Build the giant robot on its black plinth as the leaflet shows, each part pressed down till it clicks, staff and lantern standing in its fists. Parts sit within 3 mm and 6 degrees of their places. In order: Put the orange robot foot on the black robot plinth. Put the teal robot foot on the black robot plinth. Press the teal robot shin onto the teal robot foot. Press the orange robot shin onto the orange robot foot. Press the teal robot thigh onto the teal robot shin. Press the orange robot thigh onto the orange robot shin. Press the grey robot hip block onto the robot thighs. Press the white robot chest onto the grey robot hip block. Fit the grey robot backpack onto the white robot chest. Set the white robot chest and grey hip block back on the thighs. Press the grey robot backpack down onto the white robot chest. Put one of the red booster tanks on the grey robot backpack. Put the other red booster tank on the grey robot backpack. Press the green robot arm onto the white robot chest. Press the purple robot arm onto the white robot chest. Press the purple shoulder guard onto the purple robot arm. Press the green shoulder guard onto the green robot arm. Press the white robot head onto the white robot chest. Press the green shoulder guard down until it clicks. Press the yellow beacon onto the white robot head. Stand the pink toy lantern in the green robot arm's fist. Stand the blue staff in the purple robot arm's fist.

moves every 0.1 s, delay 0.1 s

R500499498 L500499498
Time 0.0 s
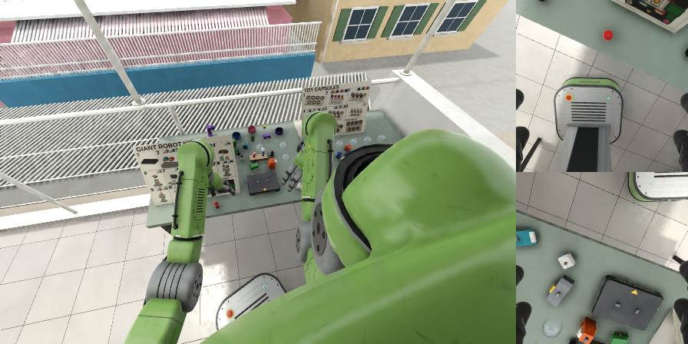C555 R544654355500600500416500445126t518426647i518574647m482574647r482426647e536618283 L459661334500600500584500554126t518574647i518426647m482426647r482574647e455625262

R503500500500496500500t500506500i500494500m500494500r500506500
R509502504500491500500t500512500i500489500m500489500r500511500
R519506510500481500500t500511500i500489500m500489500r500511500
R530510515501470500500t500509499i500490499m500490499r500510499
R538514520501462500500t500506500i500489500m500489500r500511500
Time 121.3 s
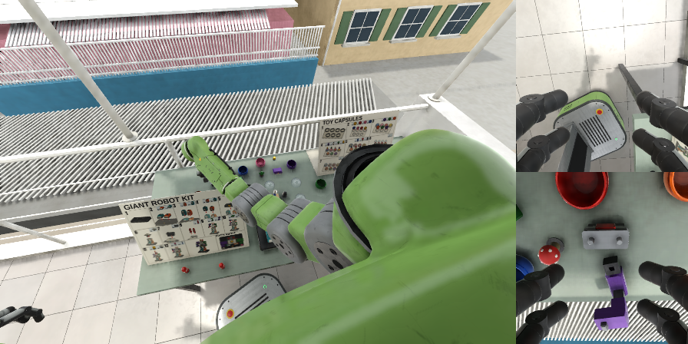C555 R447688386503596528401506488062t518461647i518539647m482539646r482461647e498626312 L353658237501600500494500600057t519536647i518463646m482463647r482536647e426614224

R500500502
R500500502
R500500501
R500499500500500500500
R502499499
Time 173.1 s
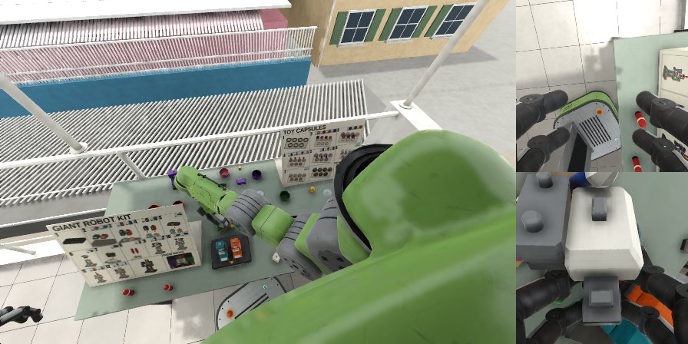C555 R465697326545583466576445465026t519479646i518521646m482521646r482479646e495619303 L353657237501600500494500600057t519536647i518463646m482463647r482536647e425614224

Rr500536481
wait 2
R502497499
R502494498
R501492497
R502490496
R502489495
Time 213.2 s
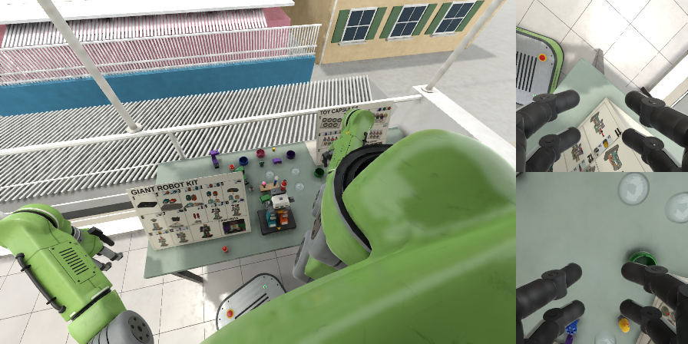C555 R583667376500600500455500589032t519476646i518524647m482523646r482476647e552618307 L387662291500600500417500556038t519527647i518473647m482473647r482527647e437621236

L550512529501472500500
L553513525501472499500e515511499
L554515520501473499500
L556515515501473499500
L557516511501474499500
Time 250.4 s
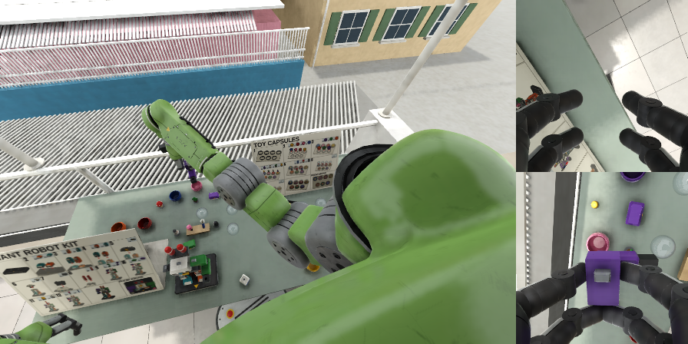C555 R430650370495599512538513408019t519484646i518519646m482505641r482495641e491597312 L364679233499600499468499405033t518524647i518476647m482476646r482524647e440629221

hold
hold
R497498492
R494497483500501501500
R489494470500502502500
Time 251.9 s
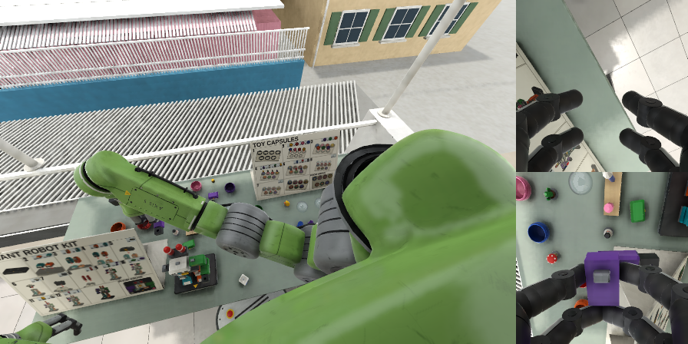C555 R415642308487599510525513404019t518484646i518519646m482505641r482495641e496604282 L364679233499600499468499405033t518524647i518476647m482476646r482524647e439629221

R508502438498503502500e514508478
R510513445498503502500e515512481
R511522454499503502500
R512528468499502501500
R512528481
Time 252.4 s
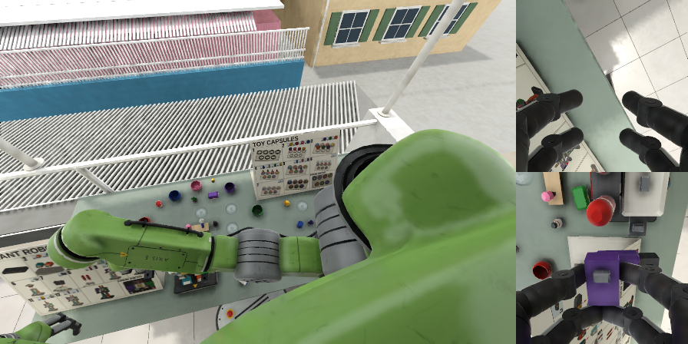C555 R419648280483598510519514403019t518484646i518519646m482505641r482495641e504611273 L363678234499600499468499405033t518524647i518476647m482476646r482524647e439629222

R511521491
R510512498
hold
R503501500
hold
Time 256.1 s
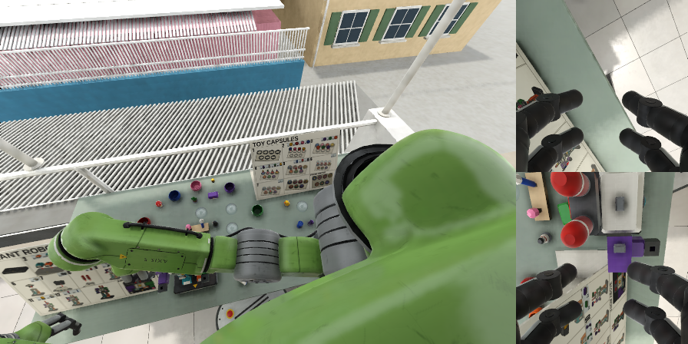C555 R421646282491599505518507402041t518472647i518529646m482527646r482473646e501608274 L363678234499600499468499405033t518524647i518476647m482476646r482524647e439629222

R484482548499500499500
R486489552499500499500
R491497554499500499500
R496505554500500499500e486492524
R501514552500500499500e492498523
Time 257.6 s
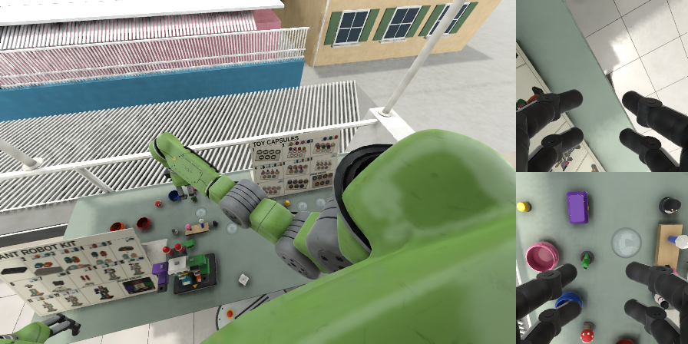C555 R434676356499600500520500402040t518472647i518528646m482528647r482473647e494611307 L364677233499600500468499405033t518524647i518476647m482476646r482524647e439628221

R532531525500500500500
R526525519500500499500
R519517512
R511509506
R505503502
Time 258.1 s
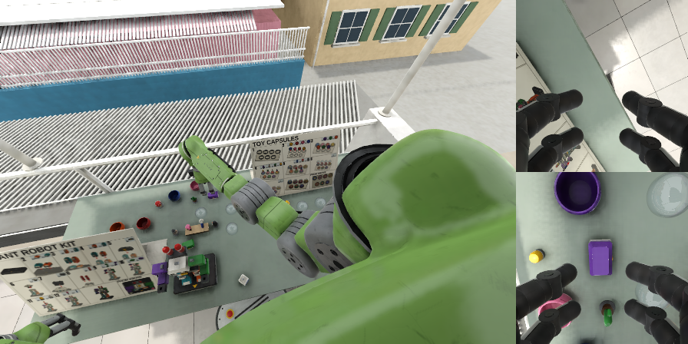C555 R445688365500600500520500402040t518472647i518528646m482528647r482472647e499616310 L363677233499600499468499405033t518524647i518476647m482476646r482524647e439628221

hold
hold
hold
R501505500t500497500i500503500m500503500r500497500
R501512500t500494500i500506500m500506500r500493500
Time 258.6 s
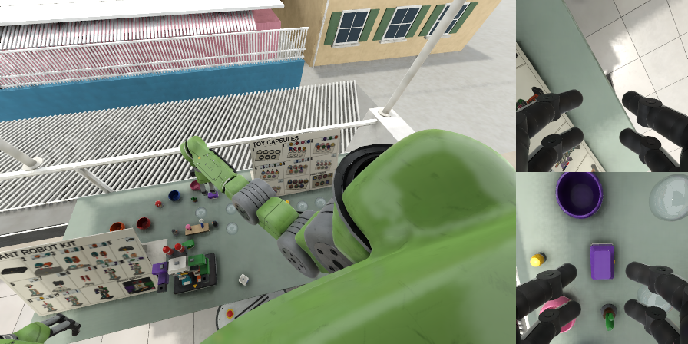C555 R446689365500600500520500402041t518471647i518528646m482528647r482472647e499616310 L363677233499600499468499405033t518524647i518476647m482476646r482524647e439628221

R501522499m500506500r500494500
R500529499
R500533498
R500531499500500501500
R501523499
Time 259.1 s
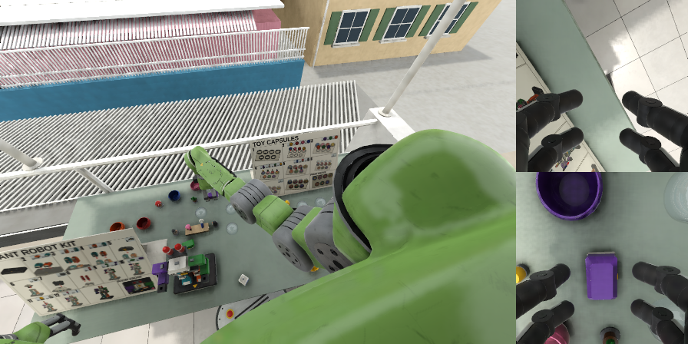C555 R445704365501600499520499402052t518466647i518534646m482534647r482466647e497620312 L363677233499600499468499405033t518524647i518476647m482476646r482524647e439628221

R501513500
R501506499
hold
hold
hold
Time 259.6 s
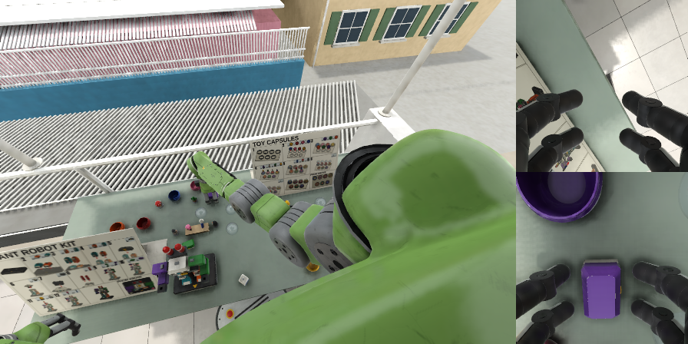C555 R445708365500600500520500402052t518466647i518534646m482534647r482466647e497621313 L363677233499600499468499405033t518524647i518476647m482476646r482524647e439628221

Rt500503500i500498500m500497500r500503500
Rt500505500i500495500m500495500r500505500
Rt500505500
Rt500505500i500496500m500495500r500505500
Rt500505500i500496500m500495500r500505500
Rt500505500i500496500m500495500r500505500
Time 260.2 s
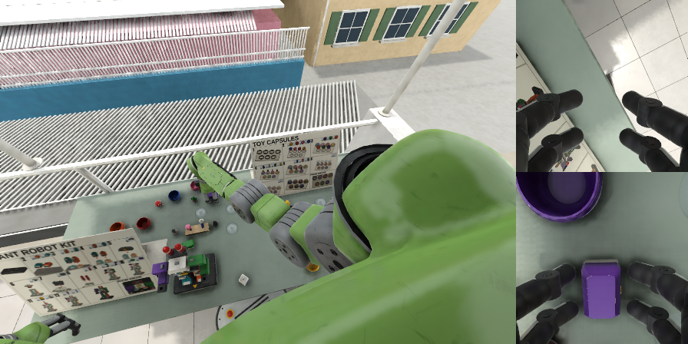C555 R445708365500600500520500402041t518472647i518529646m482528647r482472647e497621312 L363677233499600499468499405033t518524647i518476647m482476646r482524647e439628221

Rt500505500i500496500m500495500r500505500
Rt500505500i500496500m500495500r500505500
Rt500505500i500496500m500495500r500505500
Rt500502500i500496500m500499500r500502500
Rt500506498i500492498m500491497r500509497
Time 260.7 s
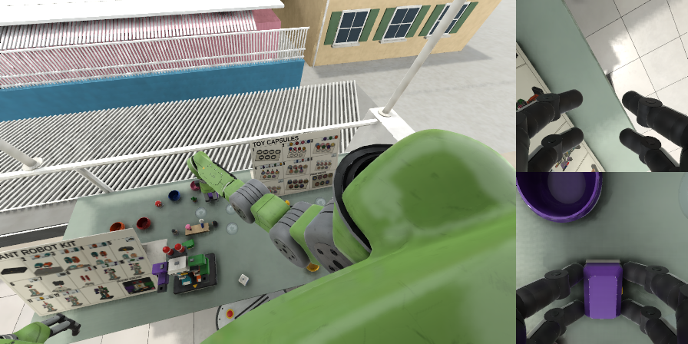C555 R445708365500600500520500402030t518479647i518524647m482523647r482477647e497621312 L363677233499600499468499405033t518524647i518476647m482476646r482524647e439628221

Rt500517493i500477491m500476490r500524490
Rt500526487i500464482m500463481r500536481
Rt500527486i500462480m500461479r500538479
Rr500537481
R500495499
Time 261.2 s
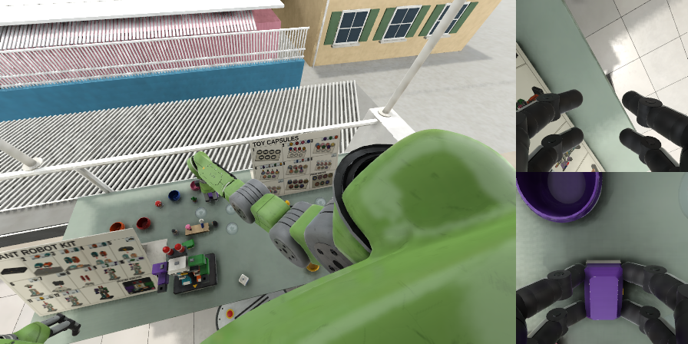C555 R445708365500600500520500402025t518481646i518523646m482522646r482480645e497621312 L363677233499600499468499405033t518524647i518476647m482476646r482524647e439628221

R499489497t500525488
R495481491
R490473483
R484467474e498493485
R480463466
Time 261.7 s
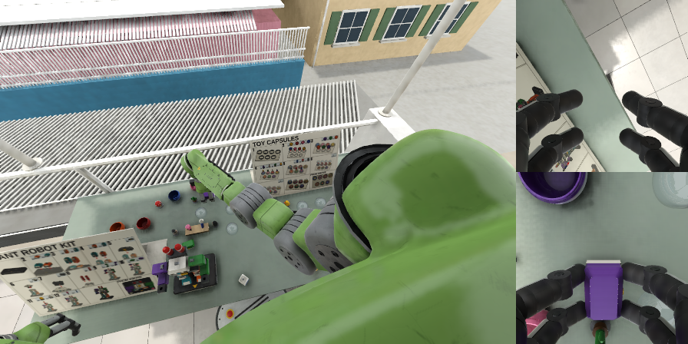C555 R440697358500600500520500402025t518481646i518523646m482522646r482480645e497620307 L364678233499600499468499405033t518524647i518476647m482476646r482524647e439628221

R479461462
R480462460
R481461459
R482461458
R484461457
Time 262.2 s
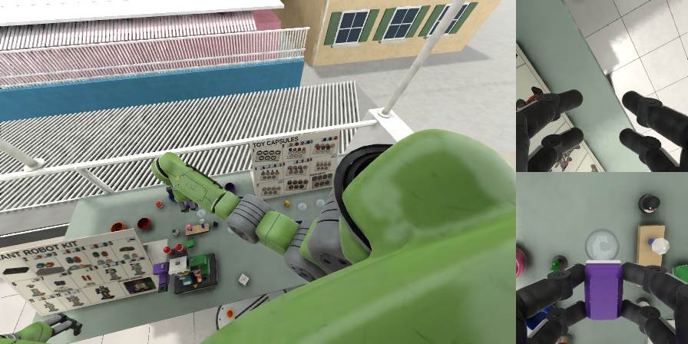C555 R429677337499600501520501402025t518481646i518523646m482522646r482480645e496617297 L363679233499600499468499405033t518524647i518476647m482476646r482524647e439629221

R486461456
R488461456
R490460455
R492461455
R493461454
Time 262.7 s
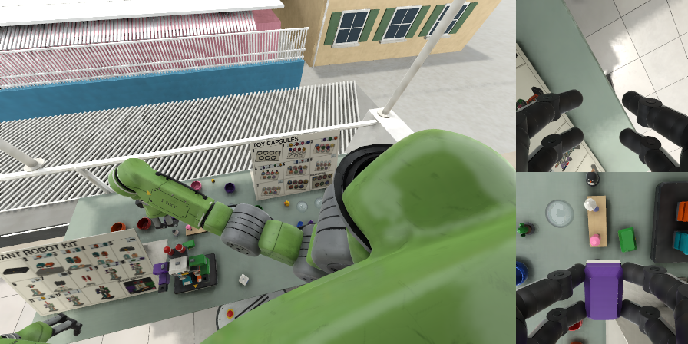C555 R423656313499600501520501402025t518481646i518523646m482522646r482480645e494610288 L364679233499600499468499405033t518524647i518476647m482476646r482524647e439629221

R496464453
R498467452
R500477450
R502489451
R505502459e505498485 Le499501500
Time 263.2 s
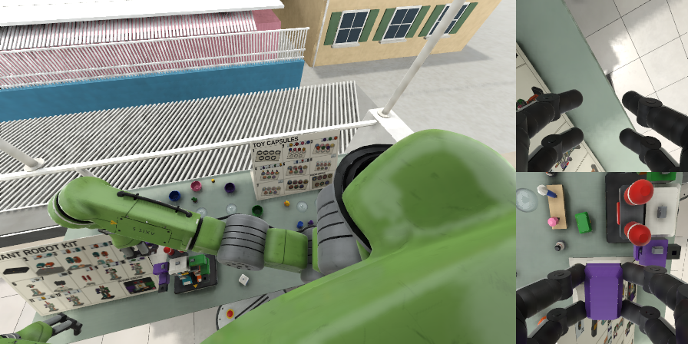C555 R421643288499600500520501402025t518481646i518523646m482522646r482480645e494603278 L364679233499600499468499405033t518524647i518476647m482476646r482524647e439629221

R507511468
R510517478
R511518487
R509514494
R506509497
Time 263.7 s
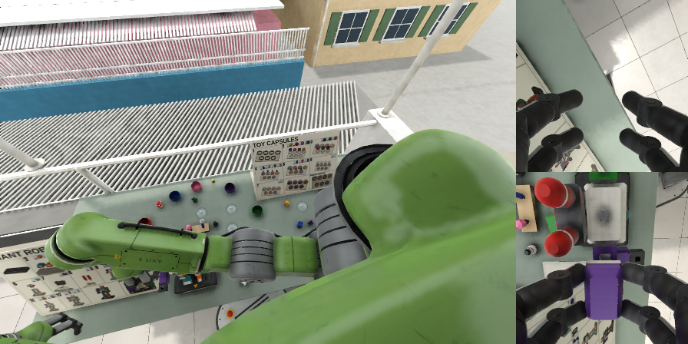C555 R425651277500600500520500402025t518481646i518523646m482522646r482480645e499609274 L363679234499600499468499405033t518524647i518476647m482476646r482524647e439629221

R503504498
hold
hold
hold
R502500500
R502502501499498500500
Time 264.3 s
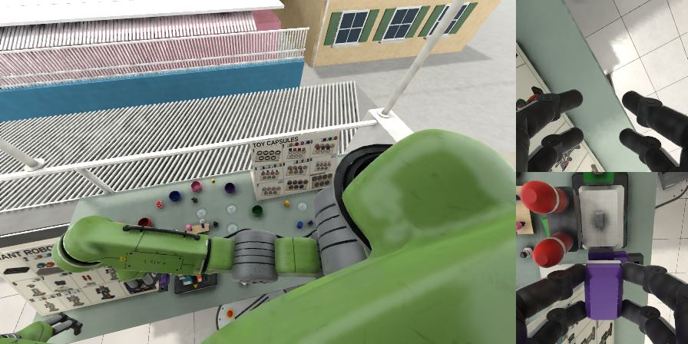C555 R425652277500600500520500402025t518481646i518523646m482522646r482480645e500610274 L363679234499600499468499405033t518524647i518476647m482476646r482524647e439629221

R502505501499497500500
R502508501
R502509500
R501507500
R501504500
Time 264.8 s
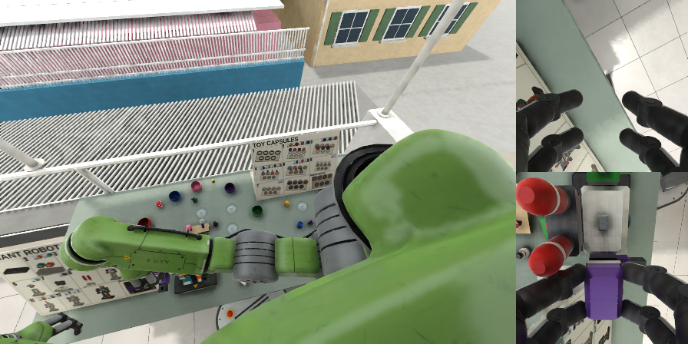C555 R425656277500600499522499403025t518481646i518523646m482522646r482480645e500612274 L363679233499600499468499405033t518524647i518476647m482476646r482524647e439629221

R502504499
R502505499
R502507500
R502508500
R503509500
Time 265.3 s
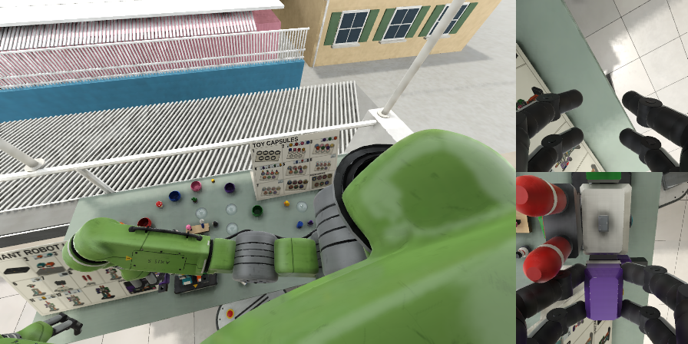C555 R425656277500600499522499403025t518481645i518522645m482521646r482480645e500612275 L363679234499600499468499405033t518524647i518476647m482476646r482524647e439629222

hold
hold
R502501500t500514495i500480493m500479492r500520492
R503502500t500501500i500499500m500499500r500501500
R503501500t500499500i500501500m500501500r500499500
R503499500t500499500i500501500m500501500r500499500
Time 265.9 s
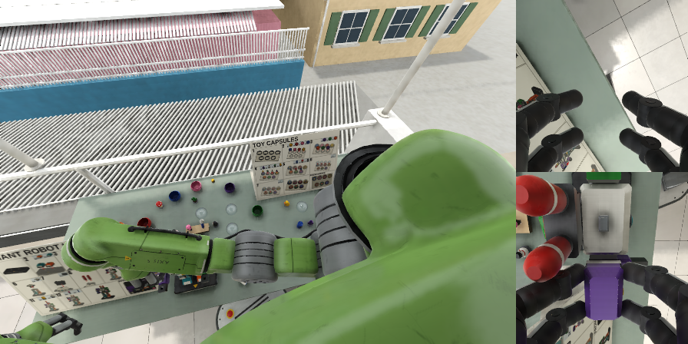C555 R425656277500600499522499403029t518480646i518524646m482523646r482478646e500612274 L363679233499600499468499405033t518524647i518476647m482476646r482524647e439629221

R503498500t500498500i500501500m500501500r500499500
R502497500t500498500i500501500m500502500r500498500
R501494500t500491500i500507500m500507500r500492500
R501489500r500492500
R500481501500498500500
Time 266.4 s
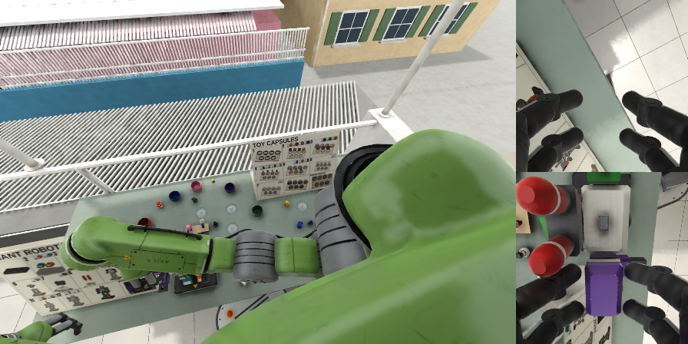C555 R425654277500600499522499403043t518471646i518530646m482529646r482472646e500611275 L363679234499600499468499405033t518524647i518476647m482476646r482524647e439629221

R498474504500495501500i500501500
R495468513500489502500i500499501r500499501
R493467523499480503500i500499501
R493472534498470504500e492483515
R497481542497461505500e494490519
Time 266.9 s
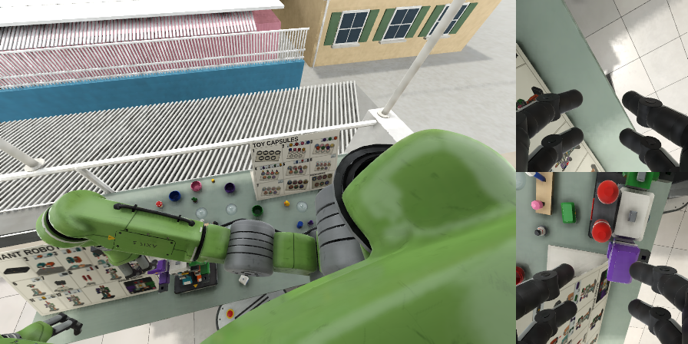C555 R422638287496600497550499414045t518470646i518531647m482531646r482469647e497601279 L363679234499600500468499405033t518524647i518476647m482476646r482524647e439629222

R504496544496456505500e499498521
R510511540495454505500e504503520
R514527531494456504500e506509516
R515540521495460503500e505512512
R512550511495465502500
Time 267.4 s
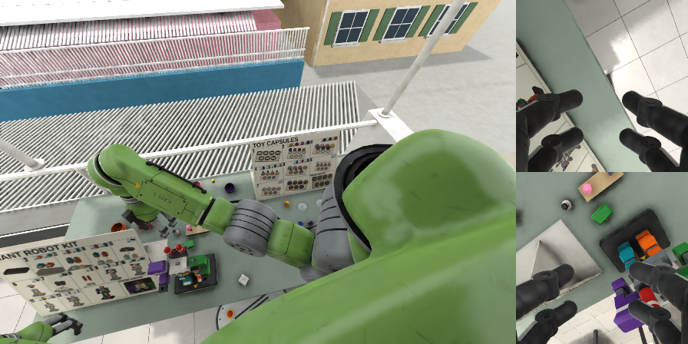C555 R426648305497598482597499477045t518470646i518531647m482531646r482469647e498603288 L363679233499600499468499405033t518524647i518476647m482476646r482524647e439629221

R509554504496469502500
R507558498496473501500
R505557494497476500500
R503553492497479500500
R501546492498483501500
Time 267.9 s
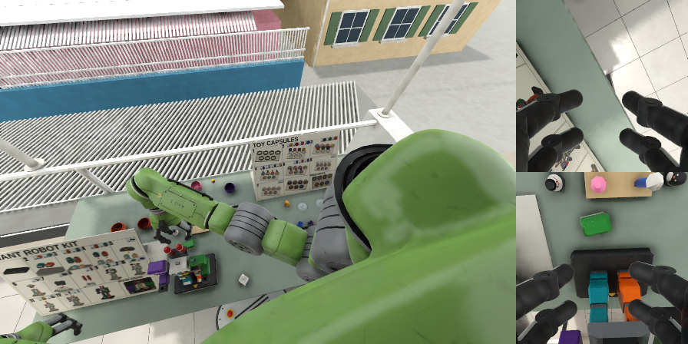C555 R429678304508596475596499527045t518470646i518531647m482531646r482469647e496612290 L363679233499600499468499405033t518524647i518476647m482476646r482524647e439629221

R501534493499488501500
R501521495500493501500
R501509497
R501502499
R502500500500500500500
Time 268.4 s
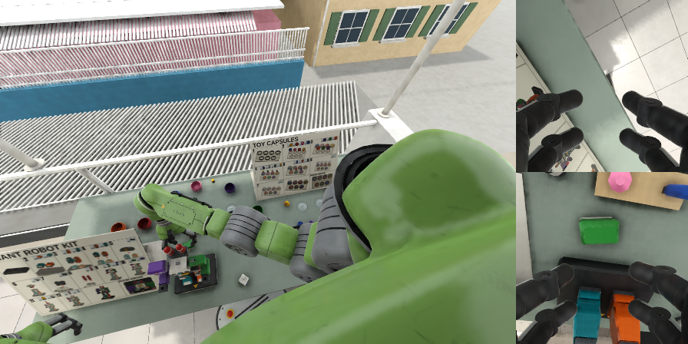C555 R429688302510596475592500539045t518470646i518531647m482531646r482469647e494616290 L364679233499600499468499405033t518524647i518476647m482476646r482524647e439629221

hold
R501499500
R501500499t500496501i500503500m500503501r500497500
R501504499t500491501i500509500m500508501r500491500
R501510499t500491500i500509500m500509500r500491500
R501520500
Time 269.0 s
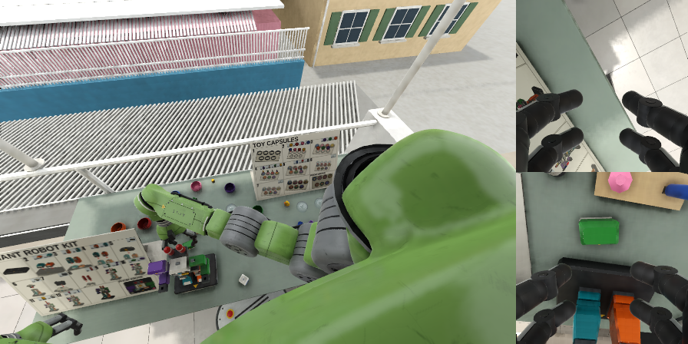C555 R429690302511596475592500539056t518464647i518536647m482536647r482464647e493616290 L364679233499600499468499405033t518524647i518476647m482476646r482524647e439629221

R501529500
R501532500t500499500
R501530500
R501523499
R501513499
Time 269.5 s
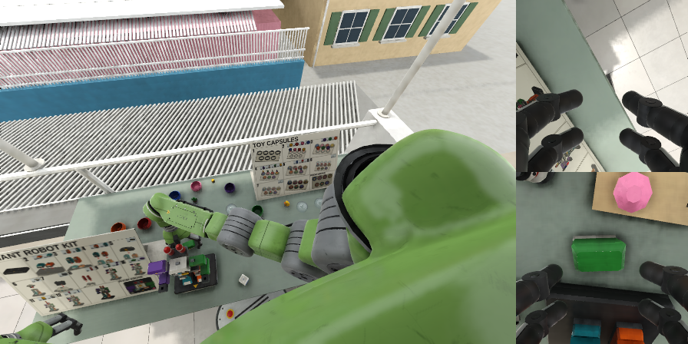C555 R429705302512596474592499539064t518460646i518540647m482541647r482460647e490621291 L364679233499600499468499405033t518524647i518476647m482476646r482524647e439629221

R501506499
hold
hold
hold
Rt500503500i500497500m500497500r500503500
Rt500508500i500492500m500492500r500508500
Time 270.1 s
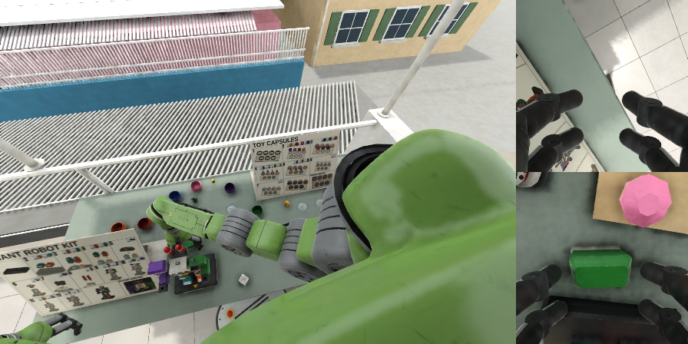C555 R429708302511596475592500539064t518460646i518539647m482540647r482460647e490622291 L364679233499600499468499405033t518524647i518476647m482476646r482524647e439629221

Rt500512500i500488500m500488500r500512500
Rt500512500i500488500m500488500r500512500
Rt500512500i500488500m500488500r500513500
Rt500499500i500500499m500488500r500512500
Rt500506498i500489497m500494498r500507498
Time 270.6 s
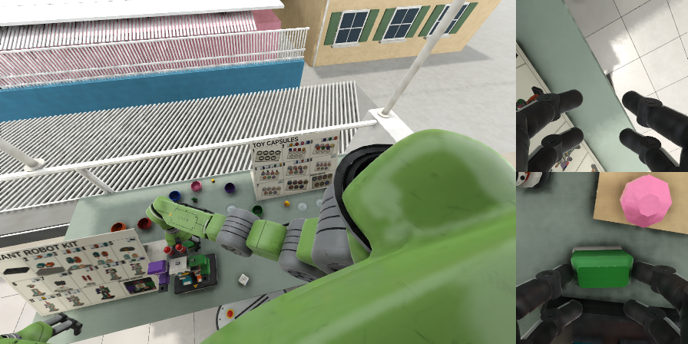C555 R429708302511596475592500539045t518470648i518532648m482523647r482478647e490622291 L364679233499600499468499405033t518524647i518476647m482476646r482524647e439629221

R502500500t500517494i500473490m500482492r500519491
Rt500529489i500460483m500471484r500530483
Rt500530488i500460482m500472485r500528484
R501498500t500531487i500460482m500481490r500518490
R501494500m500482492r500517492
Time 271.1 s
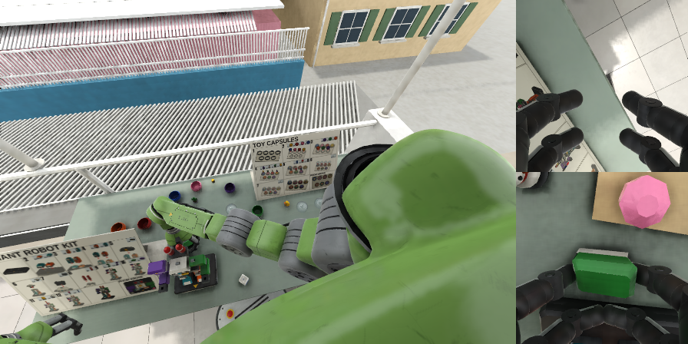C555 R429708302511596475592500539036t518474646i518526645m482506639r482496639e490622291 L364679233499600499468499405033t518524647i518476647m482476646r482524647e439629221

R501489500t500530488
R501478500i500459481m500482491
R500465501e504487499 Le499501500
R499453503501501500500
R499445504
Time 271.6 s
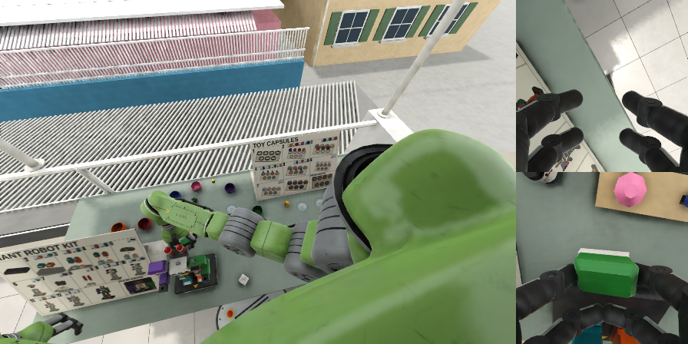C555 R428694303510596476592500538036t518475646i518527646m482506640r482495640e493618290 L364680233499600499468499405033t518524647i518476647m482476646r482524647e439630221

R498441504
R497439505500500500500
R496439507501501500500
R493441509502502500500
R486445513504503501500
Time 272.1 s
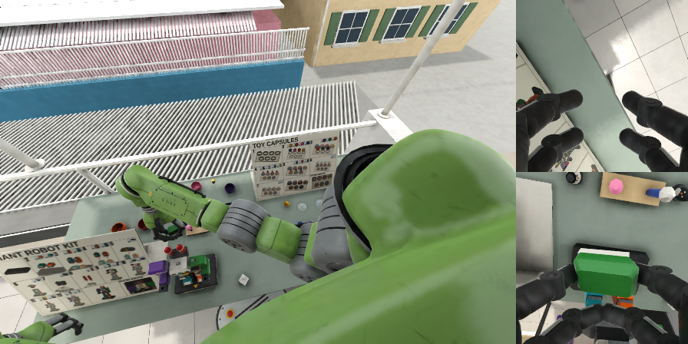C555 R425662306508597478593501536036t518475646i518527646m482506640r482495640e492604291 L363680233499600499468499405033t518524647i518476647m482476646r482524647e439630221

R479451514506504501500
R473456506509506502500
R471461493511508503500
R476468478511508503500
R483474469510507503500
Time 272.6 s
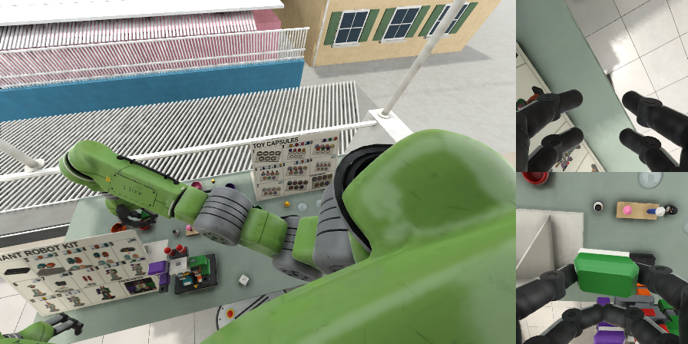C555 R412640306502600493597499525036t518475646i518527646m482506640r482495640e483593288 L364680233499600499468499405033t518524647i518476647m482476646r482524647e440630221

R491483471507504503500
R497491480504502502500
R500496491
hold
R501500500
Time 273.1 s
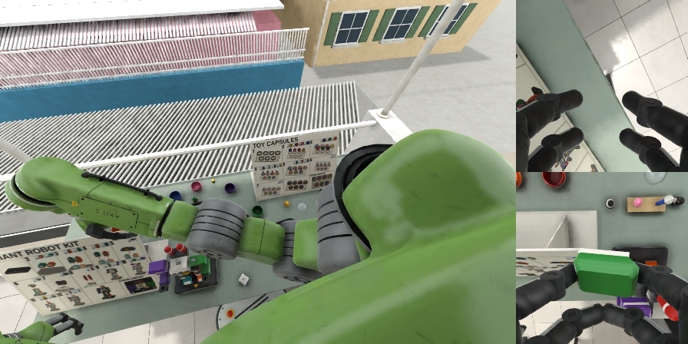C555 R408635298499600501598500520036t518475646i518527646m482506640r482495640e482592284 L364680234499600500468499405033t518524647i518476647m482476646r482524647e439630222

hold
hold
hold
hold
R503499499
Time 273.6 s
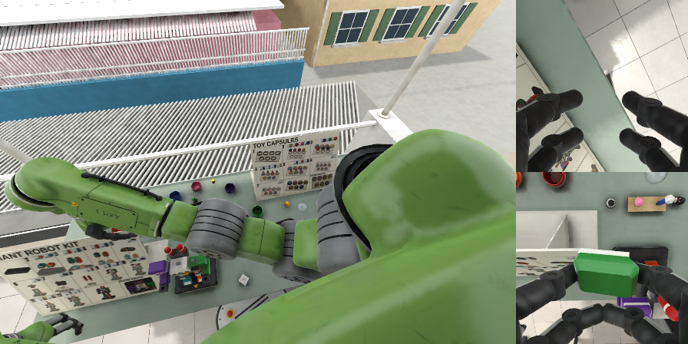C555 R408635297500600500598500521036t518475646i518527646m482506640r482495640e482592283 L364680233499600500468499405033t518524647i518476647m482476646r482524647e439630221

hold
hold
hold
R501499499
B498497500
B493488500
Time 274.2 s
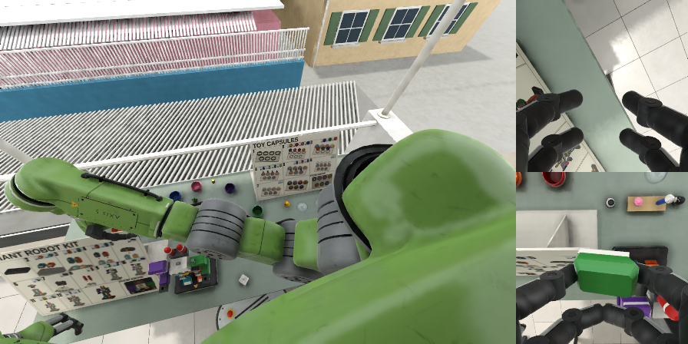C555 R409635297500600500598500521036t518475646i518527646m482506640r482495640e483592283 L364680233500600499468499405033t518524647i518476647m482476646r482524647e440630221

B485475500
B478464500
B473456500
B470451500
B469450500
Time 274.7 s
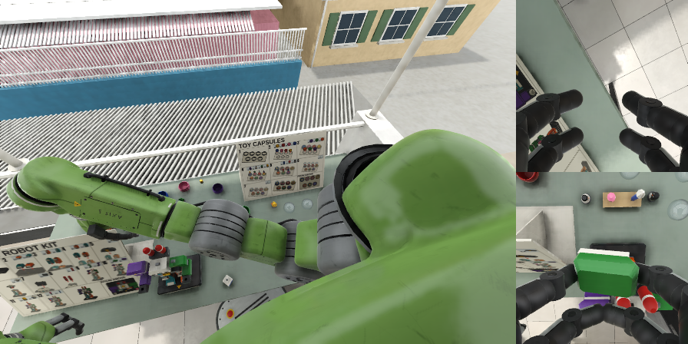C555 R409635297499600500598501520036t518475646i518527646m482506640r482495640e484592283 L365679233499600499468499405033t518524647i518476647m482476646r482524647e441630221

B472454500
B477462500
B483472500
B491485500
hold
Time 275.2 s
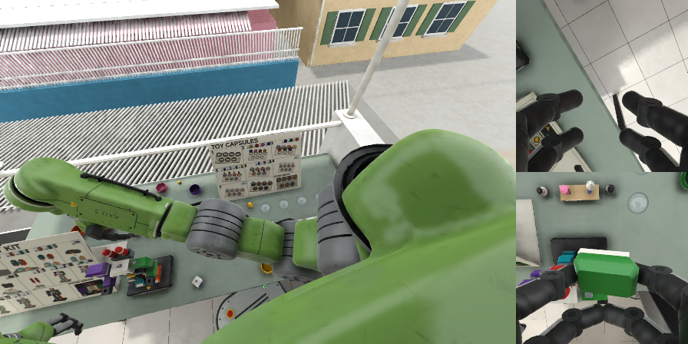C555 R407635297499600500598501521036t518475646i518527646m482506640r482495640e479592283 L362679233499600499468499405033t518524647i518476647m482476646r482524647e436630221

hold
hold
hold
hold
hold
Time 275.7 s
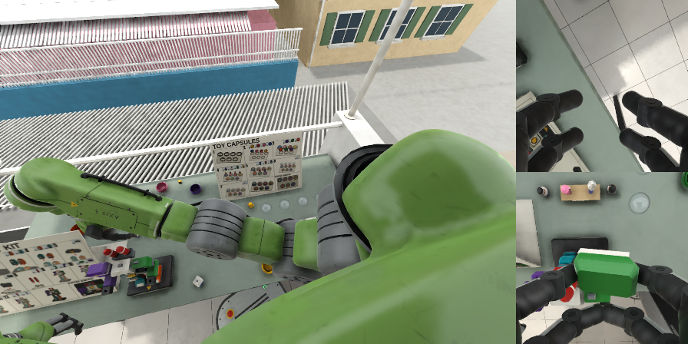C555 R409635297500600500598500521036t518475646i518527646m482506640r482495640e484592283 L364680233500600499468499405033t518524647i518476647m482476646r482524647e441630221

hold
hold
hold
hold
R504501494498500500500 Le499505500
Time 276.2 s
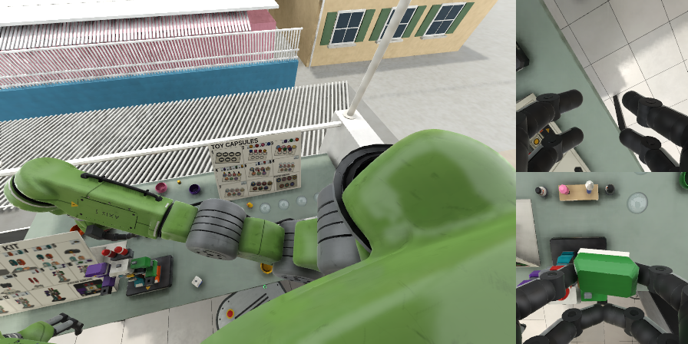C555 R408635297500600500598500521036t518475646i518527646m482506640r482495640e482592283 L364680233499600499468499405033t518524647i518476647m482476646r482524647e439630221

R509503487495500499500
R511506476490500498500
R509508467487500497500
R505515465486500496500
R500520468487500497500
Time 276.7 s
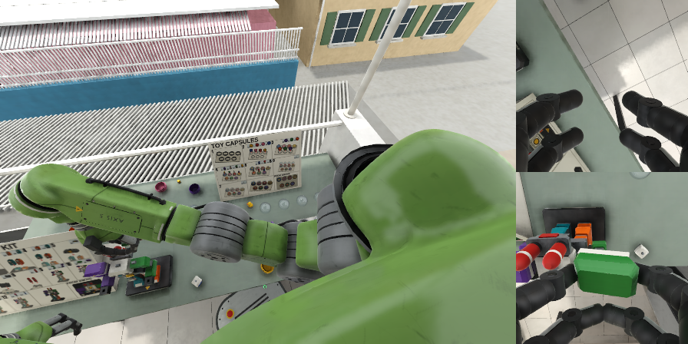C555 R411639283504598482598500521036t518475646i518527646m482506640r482495640e483594282 L363678233499600499468499405033t518524647i518476647m482476646r482524647e439630221

R497523478491501498500
R497523488495501499500
R500518496497500500500
R502511499
R502505500
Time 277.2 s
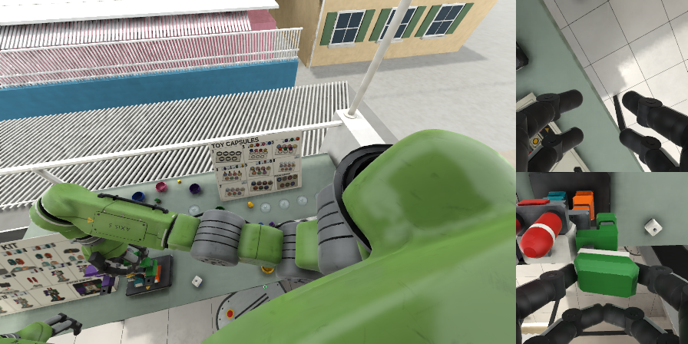C555 R410649277506596473598499520036t518475646i518527646m482506640r482495640e482601282 L364679233499600499468499405033t518524647i518476647m482476646r482524647e439630221

hold
hold
hold
hold
hold
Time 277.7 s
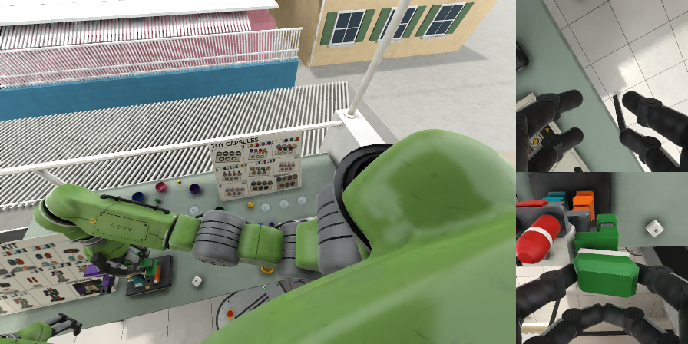C555 R410649277506596473598500520036t518475646i518527646m482506640r482495640e482602282 L364679233499600499468499405033t518524647i518476647m482476646r482524647e439630221

R502500501
hold
hold
hold
R501500500500499502500
R501502500499496504500
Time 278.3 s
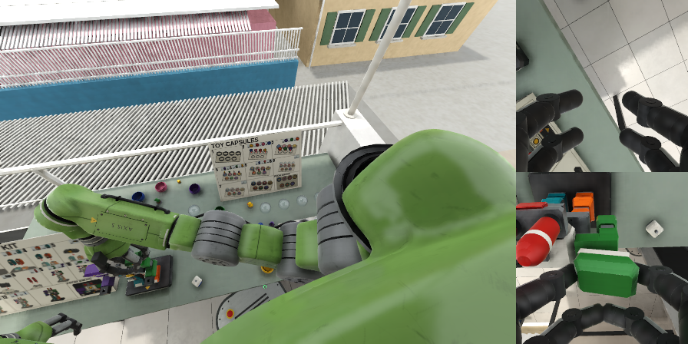C555 R410650277505596473598501521036t518475646i518527646m482506640r482495640e482602282 L364679233499600499468499405033t518524647i518476647m482476646r482524647e439630221

R501503500498494505500
R501504500497494506500
R502508500498496505500i499459482r500518490
R502515499
R501515499
